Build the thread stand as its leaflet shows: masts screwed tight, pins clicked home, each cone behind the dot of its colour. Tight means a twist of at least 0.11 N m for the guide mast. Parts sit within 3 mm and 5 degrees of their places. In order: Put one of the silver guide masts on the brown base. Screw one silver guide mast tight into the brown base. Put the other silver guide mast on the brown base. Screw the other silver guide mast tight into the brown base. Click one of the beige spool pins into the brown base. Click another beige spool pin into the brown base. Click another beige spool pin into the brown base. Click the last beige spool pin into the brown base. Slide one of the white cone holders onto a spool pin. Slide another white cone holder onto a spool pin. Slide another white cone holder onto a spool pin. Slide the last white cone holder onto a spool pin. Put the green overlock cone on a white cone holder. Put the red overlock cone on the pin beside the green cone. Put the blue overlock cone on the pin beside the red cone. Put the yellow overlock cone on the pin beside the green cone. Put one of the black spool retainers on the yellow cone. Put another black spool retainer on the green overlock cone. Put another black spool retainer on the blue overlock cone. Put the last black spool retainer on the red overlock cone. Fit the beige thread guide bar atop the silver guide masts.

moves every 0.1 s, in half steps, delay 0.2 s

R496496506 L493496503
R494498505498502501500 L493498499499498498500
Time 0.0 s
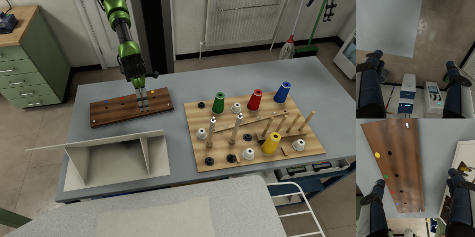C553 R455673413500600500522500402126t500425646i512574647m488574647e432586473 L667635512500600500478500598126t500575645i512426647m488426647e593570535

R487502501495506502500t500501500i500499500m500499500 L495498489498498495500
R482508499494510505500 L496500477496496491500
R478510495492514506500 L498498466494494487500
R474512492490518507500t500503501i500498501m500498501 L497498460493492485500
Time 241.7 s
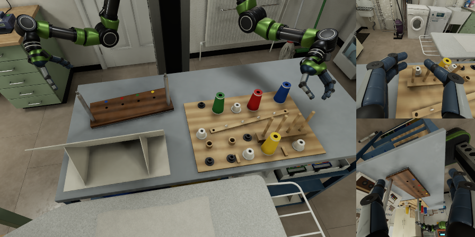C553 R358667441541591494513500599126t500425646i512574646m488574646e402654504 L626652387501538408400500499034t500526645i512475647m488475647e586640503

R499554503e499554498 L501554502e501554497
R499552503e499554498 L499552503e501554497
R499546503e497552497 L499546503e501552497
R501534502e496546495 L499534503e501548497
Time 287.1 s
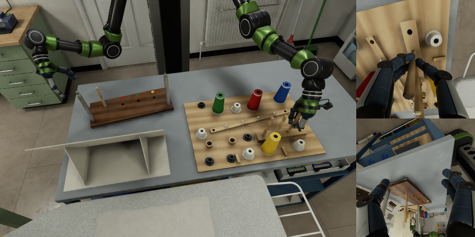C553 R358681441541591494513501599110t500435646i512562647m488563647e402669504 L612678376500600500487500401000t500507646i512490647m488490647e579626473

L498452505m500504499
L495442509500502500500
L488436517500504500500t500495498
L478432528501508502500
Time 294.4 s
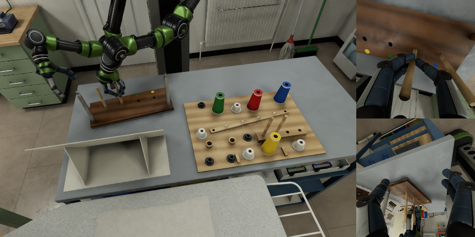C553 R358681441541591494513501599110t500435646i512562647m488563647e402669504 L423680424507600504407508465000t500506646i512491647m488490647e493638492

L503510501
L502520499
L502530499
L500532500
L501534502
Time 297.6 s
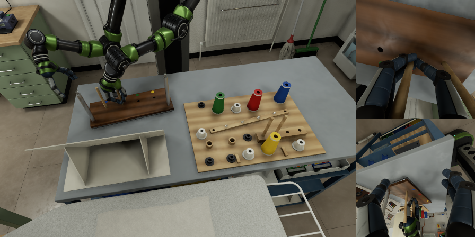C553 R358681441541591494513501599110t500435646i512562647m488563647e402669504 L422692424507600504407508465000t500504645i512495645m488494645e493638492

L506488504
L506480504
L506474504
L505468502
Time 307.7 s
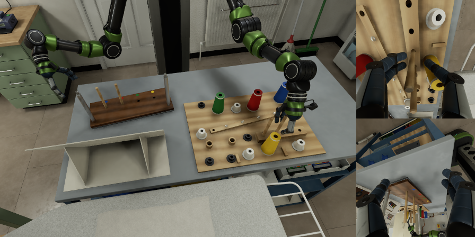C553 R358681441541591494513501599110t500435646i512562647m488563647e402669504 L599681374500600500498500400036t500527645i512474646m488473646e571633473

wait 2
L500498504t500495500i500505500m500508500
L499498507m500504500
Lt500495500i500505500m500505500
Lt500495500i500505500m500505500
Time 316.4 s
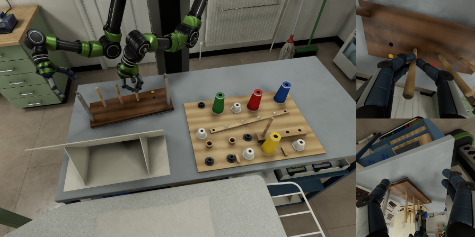C553 R358681441541591494513501599110t500435646i512562647m488563647e402669504 L443678429504600501407504464000t500508645i512491646m488491646e506654499

L502508504
L502508504
hold
L503504503
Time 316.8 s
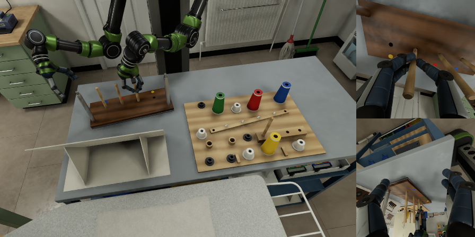C553 R358681441541591494513501599110t500435646i512562647m488563647e402669504 L443679430504600501407504464000t500508645i512491646m488491646e506654499

L503504501
hold
L501502502
hold
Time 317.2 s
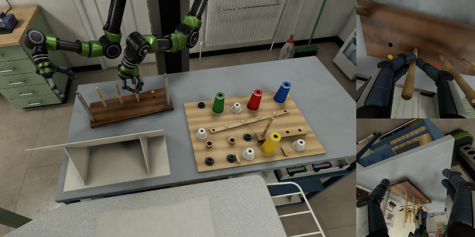C553 R358681441541591494513501599110t500435646i512562647m488563647e402669504 L443680430504600501407504464000t500508645i512492646m488491646e506654499

hold
L499512503
L498524501
L496534502
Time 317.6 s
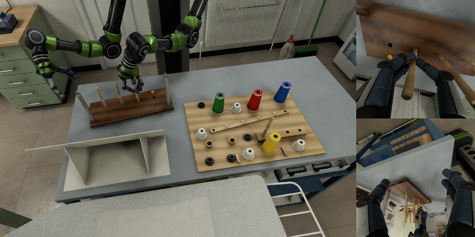C553 R358681441541591494513501599110t500435646i512562647m488563647e402669504 L443680429504600501407504464000t500508645i512492646m488491646e506654499

L496538502
L497538503
L499540503
L502536504t500497499
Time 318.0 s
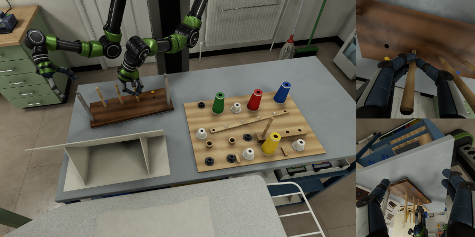C553 R358681441541591494513501599110t500435646i512562647m488563647e402669504 L442686429504600501407504464000t500507644i512494645m488494645e506655500

L502530504
L502526504
L502526504
L502524504
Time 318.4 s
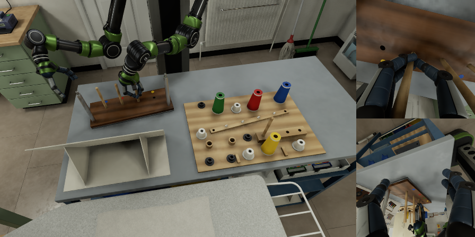C553 R358681441541591494513501599110t500435646i512562647m488563647e402669504 L442689429504600501407504464000t500505644i512495645m488494645e507656501

L502522504
L504520505
L504518505
hold
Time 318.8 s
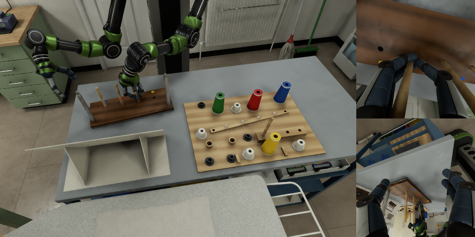C553 R358681441541591494513501599110t500435646i512562647m488563647e402669504 L441691429504600501407504464000t500505644i512495645m488494645e507656501

hold
L502504505
L502498505
L502488504
L501478502500500504500
L498470501498500505500
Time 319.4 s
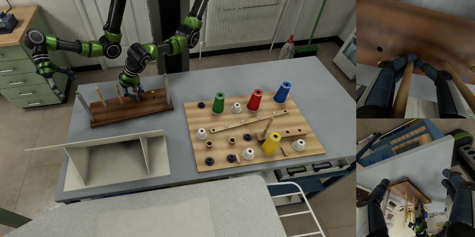C553 R358681441541591494513501599110t500435646i512562647m488563647e402669504 L442691429504600501407504464000t500505644i512495645m488494645e507656501

L498462501499500507500
L498462501498500505500i500501500
L500466500m500502499
L500472500
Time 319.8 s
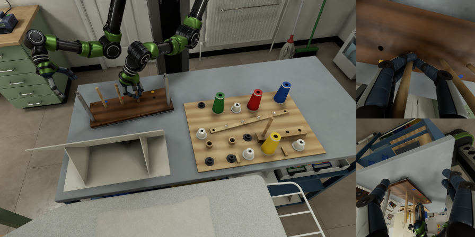C553 R358681441541591494513501599110t500435646i512562647m488563647e402669504 L441687429501600501407501464000t500505644i512493646m488493646e507656501

L500478500i500502499
hold
hold
hold
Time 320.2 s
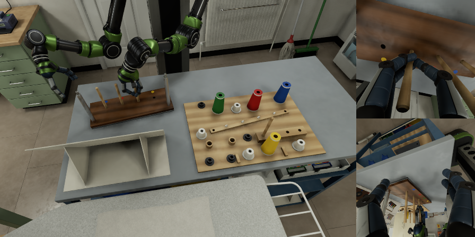C553 R358681441541591494513501599110t500435646i512562647m488563647e402669504 L441684429500600500407500464000t500505644i512494646m488494646e507655500

hold
L504496505
L507496506t500501500i500499500m500499500
L510492507t500511502i500491501m500491501
L511488506t500508502i500494501m500495501
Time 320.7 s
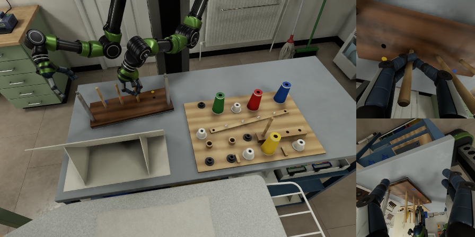C553 R358681441541591494513501599110t500435646i512562647m488563647e402669504 L441683429500600500407501464000t500505644i512494646m488494646e507655500

L513478505t500514502i500486501m500487501
L514468507t500516500i500480500m500480500
L510448508i500479499m500478499
L507430510i500482499m500481499
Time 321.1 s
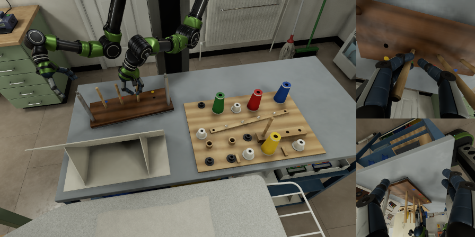C553 R358681441541591494513501599110t500435646i512562647m488563647e402669504 L442681429500600500407500464014t500517646i512485647m488486647e508656500

L500416515i500496500m500496500
L498414521i500503501m500504501
L498434519t500501500i500506501
hold
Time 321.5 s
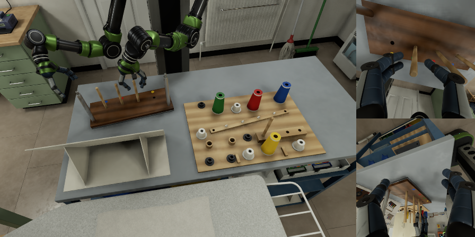C553 R358681441541591494513501599110t500435646i512562647m488563647e402669504 L443668431500600500407500464042t500528645i512469646m488469646e506653498

hold
hold
hold
hold
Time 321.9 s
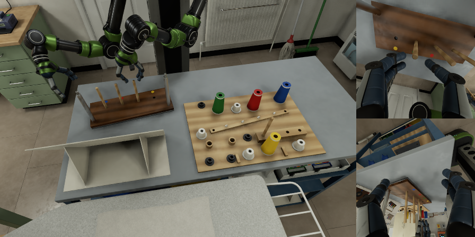C553 R358681441541591494513501599110t500435646i512562647m488563647e402669504 L443664433501600500407501464038t500528645i512473647m488473647e504652498

L506488508
L509476516
L516466521
L524464524
L539468524501498502500
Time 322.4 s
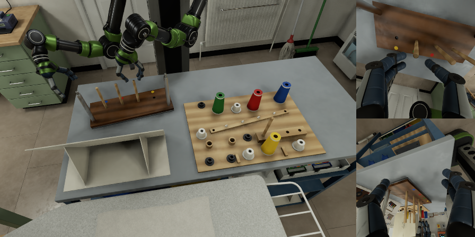C553 R358681441541591494513501599110t500435646i512562647m488563647e402669504 L443662434500600500407501464038t500528645i512473647m488473647e505652498

L555474525500496500500
L575482525500494500500
L592486524500492500500
L607492523502490499500
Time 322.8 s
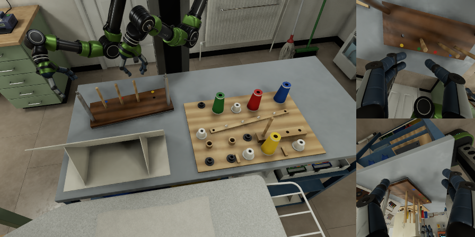C553 R358681441541591494513501599110t500435646i512562647m488563647e402669504 L450657437500600500407500463038t500528645i512473647m488473647e508655499

L617494526502490499500
L622496526502490499500
L625496524500490500500
L624494516499490498500
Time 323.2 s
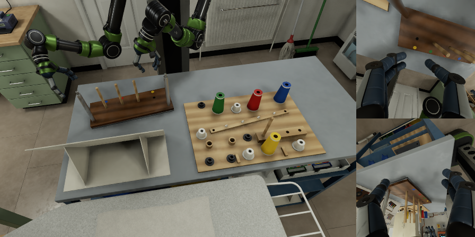C553 R358681441541591494513501599110t500435646i512562647m488563647e402669504 L467656441500600500409500458038t500528645i512473647m488473647e517661502

L622490503501488497500t500499500i500501500m500501500
L618484484501488497500
L613482464502486499500
L612480451502484499500
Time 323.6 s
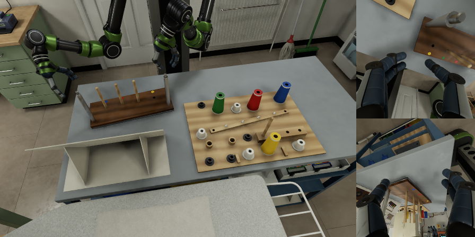C553 R358681441541591494513501599110t500435646i512562647m488563647e402669504 L487655443500600500412500453038t500528645i512473647m488473647e526664503

L611482445500484500500
L612482442499484498500
L611482440499484498500
L609482439500484500500
